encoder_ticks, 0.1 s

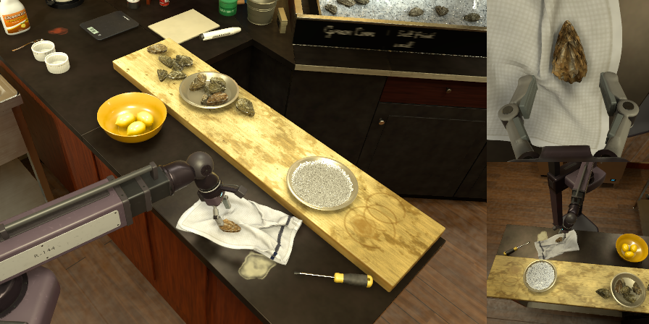R joints 54 37 40 -18 -76 -126, 356 -523 25, -11 -37 -92, -96 27 0, 54. Torso joints 705. Camera -454 -525 1093, 69 -3 -72, 2 -100 6
2663,37,40,1840,1179,615,54,705

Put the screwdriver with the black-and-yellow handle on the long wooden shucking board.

2663,37,40,1840,1180,615,54,708
